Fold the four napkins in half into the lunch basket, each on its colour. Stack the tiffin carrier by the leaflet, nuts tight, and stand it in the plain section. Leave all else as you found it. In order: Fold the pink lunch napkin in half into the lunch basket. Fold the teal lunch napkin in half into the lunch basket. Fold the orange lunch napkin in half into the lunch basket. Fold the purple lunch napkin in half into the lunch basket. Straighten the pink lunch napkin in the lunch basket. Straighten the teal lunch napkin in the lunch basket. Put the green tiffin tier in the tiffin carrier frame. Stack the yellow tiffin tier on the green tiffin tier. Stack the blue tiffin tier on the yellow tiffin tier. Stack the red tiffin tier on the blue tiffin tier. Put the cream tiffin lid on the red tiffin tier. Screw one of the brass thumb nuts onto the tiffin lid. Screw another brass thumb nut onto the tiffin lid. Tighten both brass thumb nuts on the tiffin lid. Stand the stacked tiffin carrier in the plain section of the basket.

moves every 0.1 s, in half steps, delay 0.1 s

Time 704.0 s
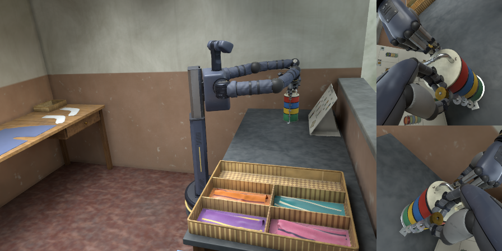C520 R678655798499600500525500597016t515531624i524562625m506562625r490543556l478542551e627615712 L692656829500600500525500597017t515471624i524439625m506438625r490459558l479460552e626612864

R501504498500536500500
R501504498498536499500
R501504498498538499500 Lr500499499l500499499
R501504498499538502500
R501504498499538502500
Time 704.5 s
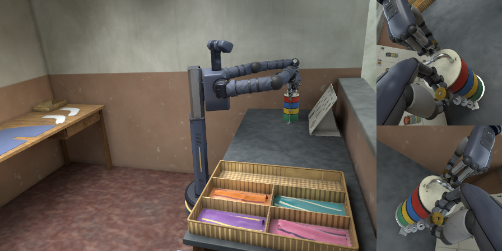C520 R678655798500600500555500584016t515531624i524562625m506562625r490543556l478542551e625608708 L692656829500600500525500597018t515471624i524439625m506438625r490458557l478459551e626612864

R500504497500536500500
R500502497498536499500e496472505
R500502497500538500500e497472510
R500504500499538502500e498476516 Lt501486496r500499500
R500504500497536500500 Lt501485496i498508498m500509497
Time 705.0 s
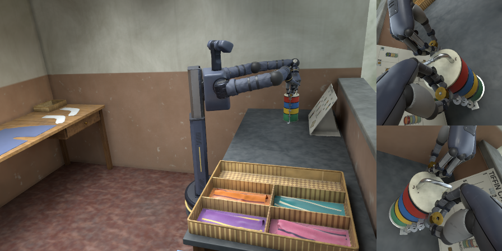C520 R678655798500600501580500561016t515531624i524562625m506562625r490543556l478542551e625602709 L692656829500600500525500597017t515471624i524439625m506437625r490458556l478458551e626612864

R498504499497536500500 Lt501483494i498509497m499510496
R498504499500536500500
R500504497500536500500
R500504497497538500500 Lt501482494i498510496m500511495
R500504497497538500500 Lt501485495i498508497m500509496
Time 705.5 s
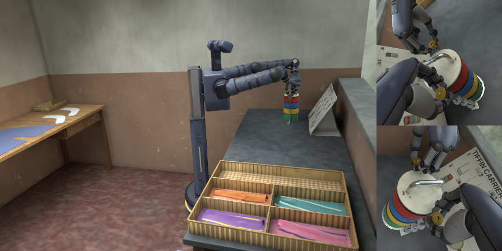C520 R677655798500600501595500531016t515531624i524562625m506562625r490543556l478542551e625598714 L692656829500600500525500597017t515470624i524439625m506438626r490457556l478458551e626612864

R500504497499536502500e500486530 Lt500488497i499507498m500508497
R500504497499536502500 Lt501486496i499508498m500509497
R500504497499538502500 Lt501483495i499509497m500510496
R500502497497538500500
R500502497497536500500 Lt501481494i498510496m499511495
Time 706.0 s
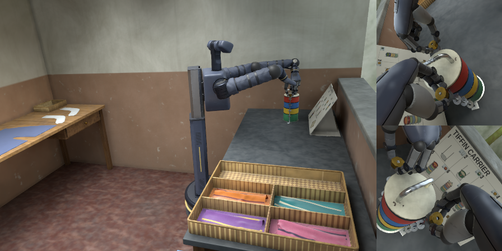C520 R677655798499600500600501498016t515531624i524562625m506562625r490543556l478542551e625595722 L692656829500600500525500597017t515470624i524439625m506438626r490457556l478458551e626612864

R500504497500536500500 Li498510497
R500504497500538500500 Lt501482494
R500502497499538502500i497489496m500494498
R500502497499536502500
R500502497499536502500e502514534
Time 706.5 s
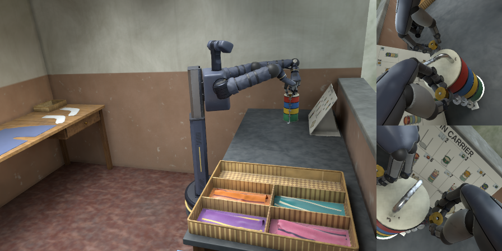C520 R677655798500600500594501465017t516531624i524562625m506562625r490543556l478542551e625595731 L692656829500600500525500597017t515470624i524439625m505438625r490457556l478458551e626612864

R500502497499536502500e505526534
R500502497497528500500e504526525
R498502496498514499500
R498502496500506500500
hold
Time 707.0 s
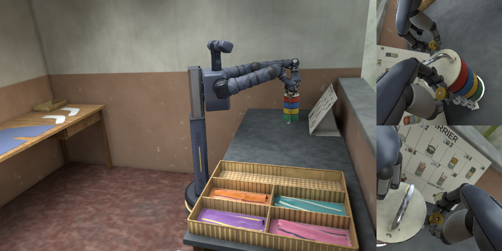C520 R677655798500600500581500442017t516530624i523562625m506562625r490543556l478542551e625600738 L692656829500600500525500597017t515470624i524439625m505438625r490457556l478458551e626612864

R500502497499500502500
Rt500518494
hold
Rt500509497i499494498m500497499
Rt501500500i500499500m500499500
Rt500499500i500502500m500502500
Rt500498500i500503500m500503500
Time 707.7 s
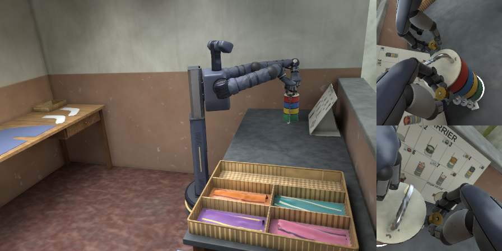C520 R678655798500600499581500441019t517529624i524563625m506562625r490543556l478542551e625600738 L692656829500600500525500597017t515470624i524439625m505438625r490457556l478458551e626612864

R498502499t499497500i499504500m500505500
Rt499493500i500508500m500509500r500499502l500499501 Lt499485496i498508497m500509497
Rt499490500i500510500m500510500r500497503l501497503 Lt500483495i498509497m500510496
Rt499493500i501507500r500498506l500498505 Lt500482494i498510496
Rm500504500r500499504
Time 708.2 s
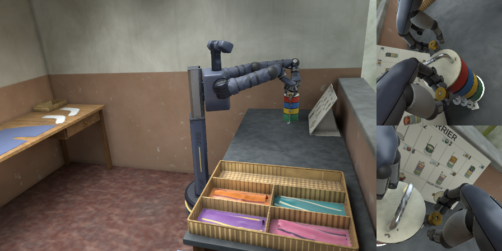C520 R677655797499600499581500441038t515520624i523574625m506573625r490541558l478540553e626600738 L692656829500600500525500597017t515470624i524439625m506438626r490457556l478458551e626612864

Rl500500502
R500500500500484500500r500500502l501500502e504510481
R502500501502454501500r500500502e509518449
R503500500502432501500r500500502
R501500498500426500500r500500502l500500502
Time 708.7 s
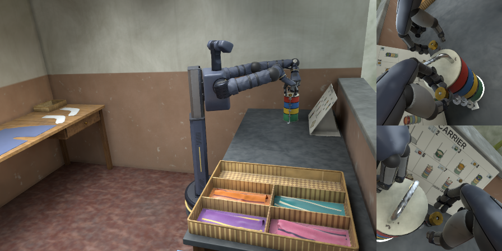C520 R677655798499600500592501461042t515518624i524575625m506575625r490540563l479539557e626602733 L692656829500600500525500597017t515470624i524439625m506438626r490457556l478458551e626612864

R500498500501424498500r500500502
R500498500503424500500r500500502l500500502e496510432
R500500500502426501500e494512438
R500500500502426501500e496518449
R500500500502426501500e495524456
